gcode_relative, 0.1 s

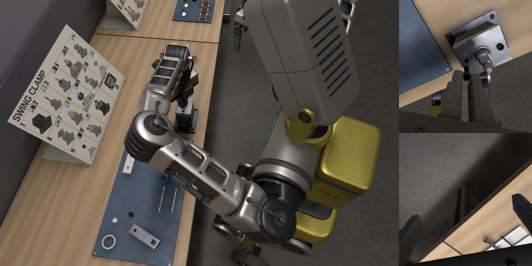R 309 -360 234, 0 0 -100, 25 97 0, 110. L 416 -68 154, 0 0 -100, -36 -93 0, 9. Base. Camera 108 393 898, 24 -44 -87, -90 -44 -2

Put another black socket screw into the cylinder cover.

T2 G91 G1 X-0.2 Y-0.2 Z-6.7 A0.0 B0.0 C0.0 S0.0
